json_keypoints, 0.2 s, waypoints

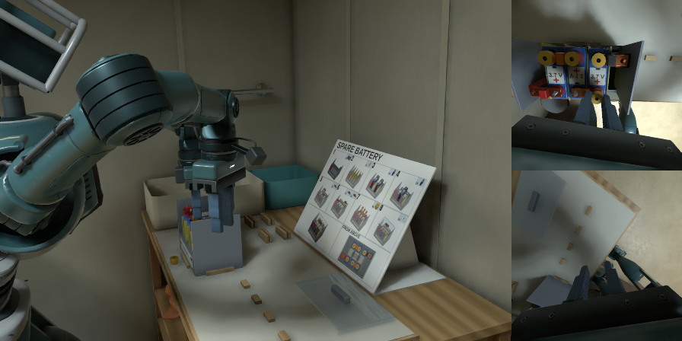R 366 -209 1000, -2 1 -100, -71 -70 1, 28. L 381 86 931, 0 0 -100, -20 -98 0, 19. Base. Camera 158 -999 1289, 32 92 -23, 94 -34 -5
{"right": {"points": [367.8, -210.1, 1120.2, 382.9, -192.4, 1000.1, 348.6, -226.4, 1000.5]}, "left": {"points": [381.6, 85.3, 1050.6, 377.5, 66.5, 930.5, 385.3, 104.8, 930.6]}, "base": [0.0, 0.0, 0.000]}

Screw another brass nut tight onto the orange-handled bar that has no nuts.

{"right": {"points": [367.8, -209.8, 1120.2, 382.9, -192.2, 1000.0, 348.6, -226.1, 1000.5]}, "left": {"points": [381.0, 86.2, 1049.6, 374.7, 78.8, 929.6, 387.2, 94.3, 929.6]}, "base": [-0.1, 0.2, 0.001]}
